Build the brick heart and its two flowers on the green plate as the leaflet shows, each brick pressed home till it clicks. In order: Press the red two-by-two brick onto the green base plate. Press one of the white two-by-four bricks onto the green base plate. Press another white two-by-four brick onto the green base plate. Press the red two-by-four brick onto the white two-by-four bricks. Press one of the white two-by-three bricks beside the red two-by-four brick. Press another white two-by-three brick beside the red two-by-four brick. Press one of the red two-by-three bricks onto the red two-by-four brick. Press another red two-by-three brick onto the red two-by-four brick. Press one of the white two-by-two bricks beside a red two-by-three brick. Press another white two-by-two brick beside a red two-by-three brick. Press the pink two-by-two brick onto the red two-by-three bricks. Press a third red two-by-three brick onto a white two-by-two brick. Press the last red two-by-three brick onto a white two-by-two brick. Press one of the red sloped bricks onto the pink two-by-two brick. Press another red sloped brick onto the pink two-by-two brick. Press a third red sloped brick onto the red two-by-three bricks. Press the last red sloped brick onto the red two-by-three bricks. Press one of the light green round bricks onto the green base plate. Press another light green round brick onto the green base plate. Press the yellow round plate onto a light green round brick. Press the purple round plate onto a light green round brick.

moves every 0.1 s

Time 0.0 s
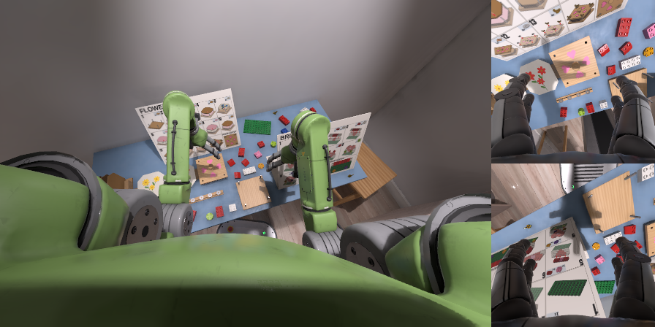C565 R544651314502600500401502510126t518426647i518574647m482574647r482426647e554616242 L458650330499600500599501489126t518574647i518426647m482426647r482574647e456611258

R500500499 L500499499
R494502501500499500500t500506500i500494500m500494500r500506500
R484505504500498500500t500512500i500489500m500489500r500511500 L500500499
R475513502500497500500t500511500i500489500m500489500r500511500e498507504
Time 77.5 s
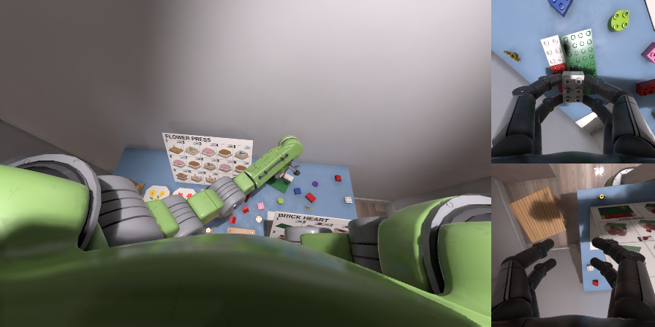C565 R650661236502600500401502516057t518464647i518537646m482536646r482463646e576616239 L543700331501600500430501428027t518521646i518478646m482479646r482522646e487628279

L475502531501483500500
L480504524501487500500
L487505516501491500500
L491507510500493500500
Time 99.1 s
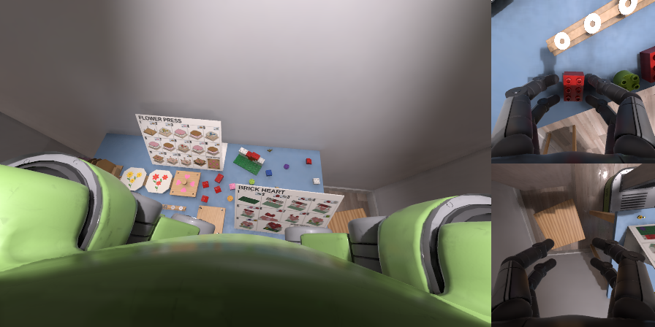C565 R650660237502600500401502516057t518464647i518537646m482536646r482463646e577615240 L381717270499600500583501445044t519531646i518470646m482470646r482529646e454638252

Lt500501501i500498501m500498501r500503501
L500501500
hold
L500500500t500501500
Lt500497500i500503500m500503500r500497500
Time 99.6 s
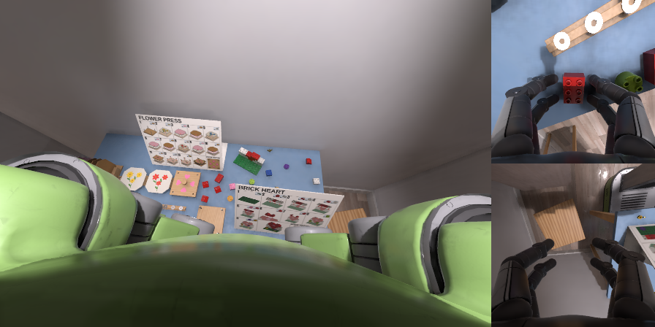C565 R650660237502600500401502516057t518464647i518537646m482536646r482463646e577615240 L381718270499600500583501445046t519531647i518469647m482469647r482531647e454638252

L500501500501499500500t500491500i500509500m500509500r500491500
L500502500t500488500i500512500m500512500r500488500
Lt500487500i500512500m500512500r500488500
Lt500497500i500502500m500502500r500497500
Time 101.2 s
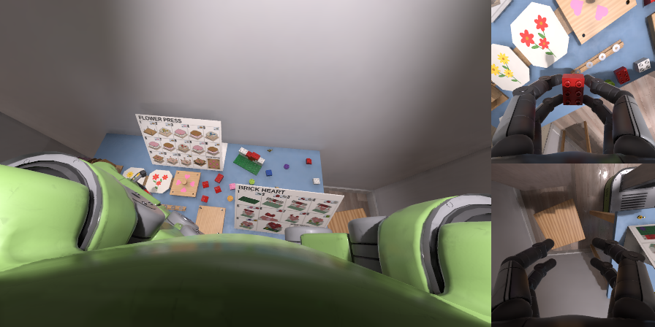C565 R650660237502600500401502516057t518464647i518537646m482536646r482463646e577615240 L389685295498600501573502432027t519521646i518478646m482479646r482522646e453630253

L535500546501517499500
L540500543501517499500
L544500539501516499500
L548500536501516499500
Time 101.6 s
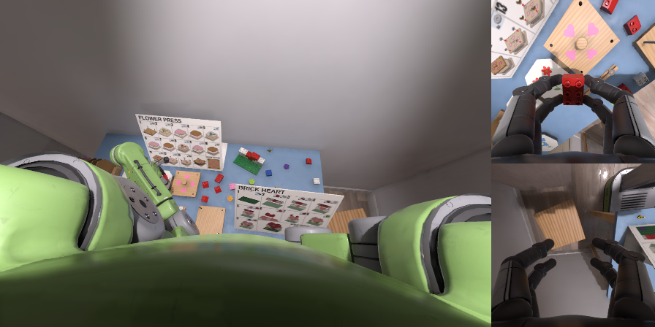C565 R650660237502600500401502516057t518464647i518537646m482536646r482463646e577615240 L404685311499600501557501418027t519521646i518478646m482479646r482522646e454630253

L551500532501517499500
L552500529501517499500
L553500525500517499500
L556501522500517498500
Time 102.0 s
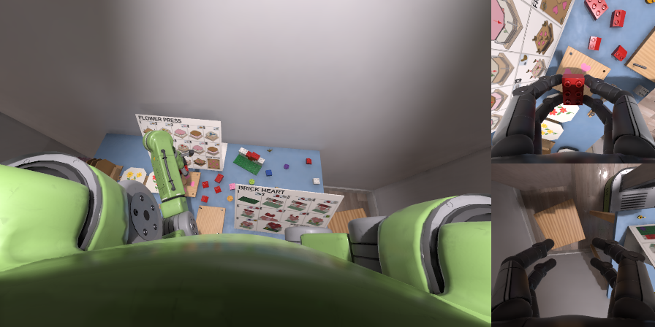C565 R650660237502600500401502516057t518464647i518537646m482536646r482463646e577615240 L429685325499600501531501405027t519521646i518478646m482479646r482522646e455629253

L557501518501517498500
L558500514501517499500
L559501509500517499500
L559501506500516499500
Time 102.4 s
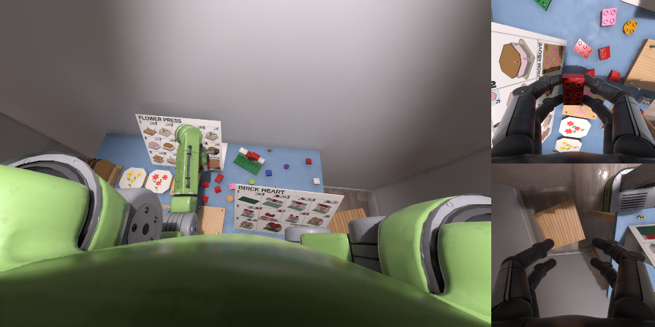C565 R650660237502600500401502516057t518464647i518537646m482536646r482463646e577615240 L454685331499600501506501400027t519521646i518478646m482479646r482522646e455628255

L559500505500516498500
L559499505500517498500
L558499506500517499500
L557499508500517499500
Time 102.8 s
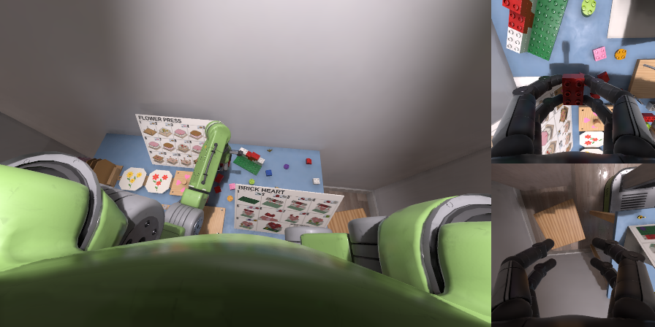C565 R650660237502600500401502516057t518464647i518537646m482536646r482463646e577615240 L477685334499600501485501401027t519521646i518478646m482479646r482522646e458628260

L556501514500517498500
L552504522500517498500
L542508534500517499500
L531512543500516499500
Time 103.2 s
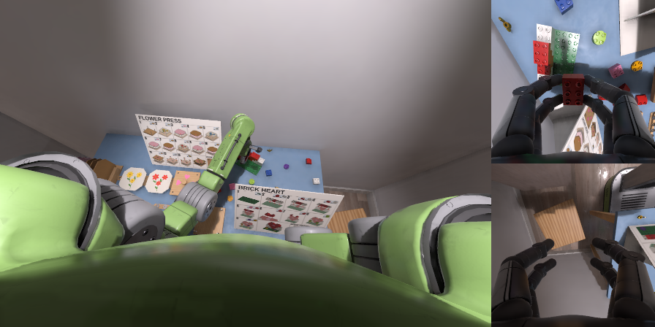C565 R650660237502600500401502516057t518464647i518537646m482536646r482463646e576615240 L500688346500600500457500409027t519521646i518478646m482479646r482522646e466626275

L519518545500512498500
L508523541501508499500
L502525530502504499500
L499525518
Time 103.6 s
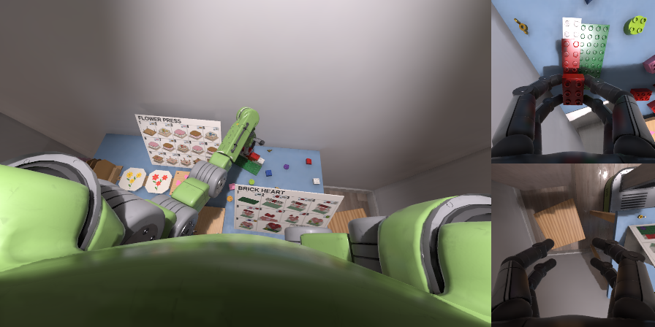C565 R650660236502600499401502516057t518464647i518537646m482536646r482463646e576615239 L504698361501600500449500414027t519521646i518478646m482479646r482522646e473623291

L498524507
L498520501
L499512499
hold
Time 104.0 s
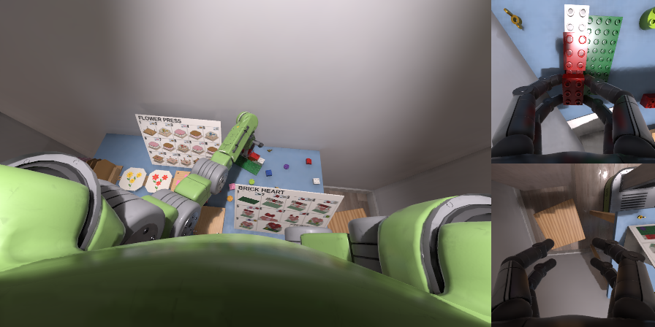C565 R650660236502600500401502516057t518464647i518537646m482536646r482463646e576615239 L504705363501600501449501414027t519521646i518478646m482479646r482522646e474624294

hold
hold
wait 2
L499499498
hold
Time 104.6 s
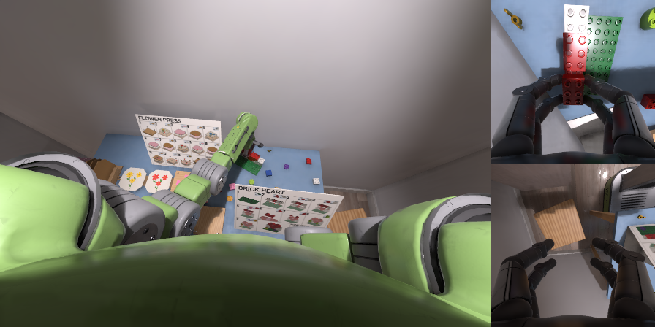C565 R650660236502600500401502516057t518464647i518537646m482536646r482463646e576615239 L504705363501600501449502414027t519521646i518478646m482479646r482522646e474624294

L499499499
hold
hold
L501501498500502500500t500489496i500517494m500515495r500485495
L503501497t500481492i500528487m500526489r500474489
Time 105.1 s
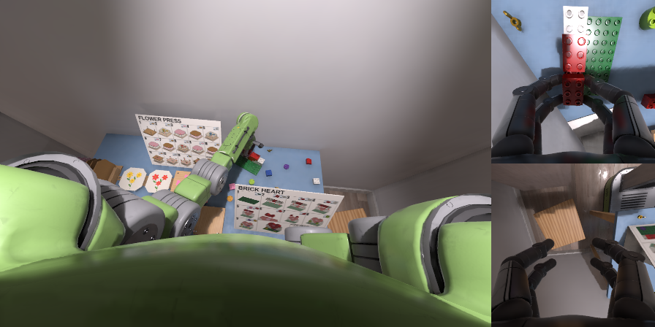C565 R650660236502600500401502516057t518464647i518537646m482536646r482463646e576615239 L504705362501600501447501415026t519521646i518479646m482479646r482521646e474624294

L503501497500502500500t500475489i500535482m500534484r500466484
L501502497i500535482m500534483
L500502498t500475489
hold
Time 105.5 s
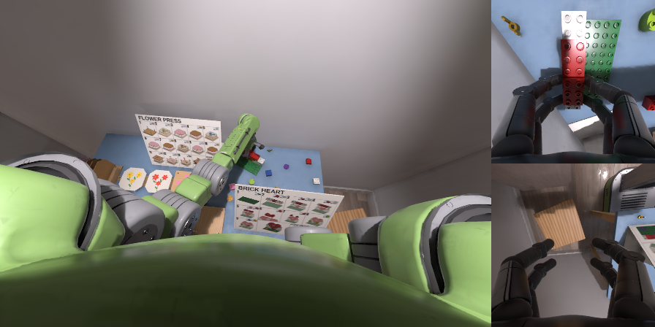C565 R650660236502600500401502516057t518464647i518537646m482536646r482463646e576615239 L505706362501600501446501416025t519520646i518479646m482480646r482521646e475625294

L499500499
L499501499
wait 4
L499500499
L499502499
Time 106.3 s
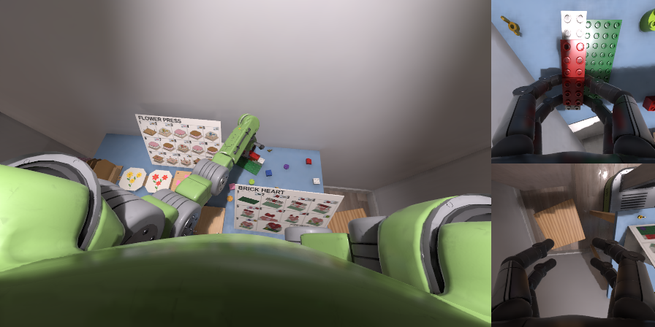C565 R650660236502600500401502516057t518464647i518537646m482536646r482463646e576615239 L505707362501600501446501416025t519520646i518479646m482480646r482521646e475625294

L499504499
L499506499
L499509499
L499511499
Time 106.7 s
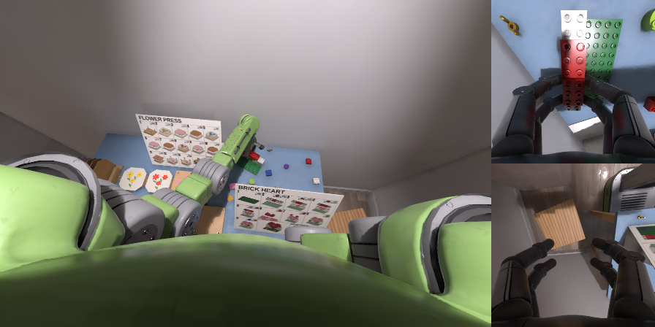C565 R650660237502600500401502516057t518464647i518537646m482536646r482463646e577615240 L505708363501600501446502416025t519520646i518479645m482480645r482521646e475624295

L499512499
L499511498i500534483r500466482
hold
hold
